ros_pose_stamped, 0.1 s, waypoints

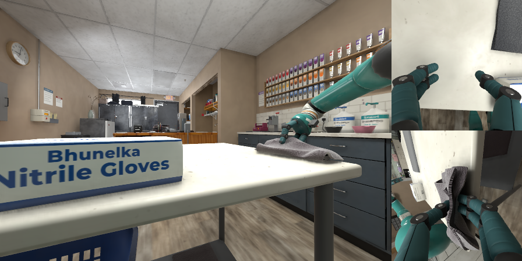R 509 -493 882, -1 78 -62, 1 -62 -78, 8, tips 0 -17 147, 12 9 147, -12 8 148. L 498 291 971, 29 0 -96, 1 -100 0, 70, tips 0 44 146, 12 -42 147, -12 -43 147. Head -20 0. Camera 174 -30 928, 94 -33 0, -33 -94 0
right_pose: {position: {x: 0.5094, y: -0.4926, z: 0.8823}, orientation: {x: -0.901, y: -0.006, z: 0.000, w: 0.435}}
right_gripper: {position: 0.0077}
right_thumb: {thumb_x: 0.0000, thumb_y: -0.0165, thumb_z: 0.1469}
right_index: {index_x: 0.0115, index_y: 0.0086, index_z: 0.1472}
right_middle: {middle_x: -0.0115, middle_y: 0.0080, middle_z: 0.1476}
left_pose: {position: {x: 0.4985, y: 0.2909, z: 0.9711}, orientation: {x: -0.989, y: -0.004, z: -0.148, w: 0.001}}
left_gripper: {position: 0.0699}
left_thumb: {thumb_x: 0.0000, thumb_y: 0.0442, thumb_z: 0.1457}
left_index: {index_x: 0.0115, index_y: -0.0425, index_z: 0.1469}
left_middle: {middle_x: -0.0115, middle_y: -0.0431, middle_z: 0.1467}
head: {pan: -0.341, tilt: -0.004}

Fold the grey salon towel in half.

right_pose: {position: {x: 0.5100, y: -0.4908, z: 0.8882}, orientation: {x: -0.902, y: -0.006, z: -0.001, w: 0.431}}
right_gripper: {position: 0.0000}
right_thumb: {thumb_x: 0.0000, thumb_y: -0.0029, thumb_z: 0.1414}
right_index: {index_x: 0.0115, index_y: 0.0000, index_z: 0.1437}
right_middle: {middle_x: -0.0115, middle_y: -0.0015, middle_z: 0.1435}
left_pose: {position: {x: 0.4986, y: 0.2909, z: 0.9711}, orientation: {x: -0.989, y: -0.004, z: -0.146, w: 0.000}}
left_gripper: {position: 0.0688}
left_thumb: {thumb_x: 0.0000, thumb_y: 0.0445, thumb_z: 0.1457}
left_index: {index_x: 0.0115, index_y: -0.0428, index_z: 0.1469}
left_middle: {middle_x: -0.0115, middle_y: -0.0427, middle_z: 0.1467}
